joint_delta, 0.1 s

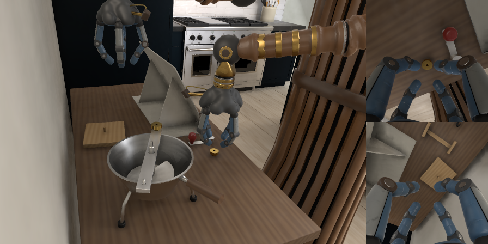R joints 1 12 7 93 -1 -105 11, 620 -303 278, 0 0 -100, 95 -32 0, 50, tips 0 -35 179, 34 0 179, 0 35 179, -34 0 179. L joints -5 -1 -38 78 -1 -77 143, 388 -58 67, 0 0 -100, 17 -98 0, 47, tips 0 34 178, 33 0 178, 0 -33 178, -33 0 178. Torso joints 801. Camera 841 540 508, -42 -78 -47, -89 45 6

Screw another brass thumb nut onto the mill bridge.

R500500500500500500500501t500499500i500500500m500499500r500500500 L495509496474505520508495t500497500i496500499m500504499r504500499
